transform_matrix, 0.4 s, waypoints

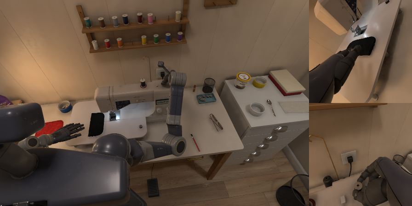R 555 -461 1059, 35 46 -82, 78 -62 -2, 8, tips 15 31 124, 15 62 125, 7 45 64, -10 42 58, -22 41 52. L 363 123 842, 15 -7 -99, -70 70 -15, 29, tips 56 -104 74, 27 -144 97, 4 -153 101, -18 -145 98, -40 -123 85. Base. Camera -173 -343 1749, 64 -5 -77, -12 -99 -4
right matrix: 0.516 0.783 0.346 0.555 0.633 -0.621 0.462 -0.461 0.577 -0.019 -0.817 1.059; gripper: 0.008; thumb: 0.015 0.031 0.124; index: 0.015 0.062 0.125; middle: 0.007 0.045 0.064; ring: -0.010 0.042 0.058; little: -0.022 0.041 0.052
left matrix: -0.698 -0.701 0.146 0.363 -0.715 0.696 -0.070 0.123 -0.052 -0.154 -0.987 0.842; gripper: 0.029; thumb: 0.056 -0.104 0.074; index: 0.027 -0.144 0.097; middle: 0.004 -0.153 0.101; ring: -0.018 -0.145 0.098; little: -0.040 -0.123 0.085
base: 0.000 0.000 0.000

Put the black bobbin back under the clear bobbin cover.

right matrix: 0.516 0.783 0.346 0.555 0.633 -0.621 0.462 -0.462 0.577 -0.019 -0.817 1.068; gripper: 0.000; thumb: 0.016 0.037 0.123; index: 0.017 0.056 0.123; middle: 0.006 0.045 0.064; little: -0.021 0.041 0.052
left matrix: -0.698 -0.701 0.146 0.363 -0.715 0.696 -0.071 0.123 -0.052 -0.154 -0.987 0.842; index: 0.027 -0.143 0.098; little: -0.040 -0.122 0.085
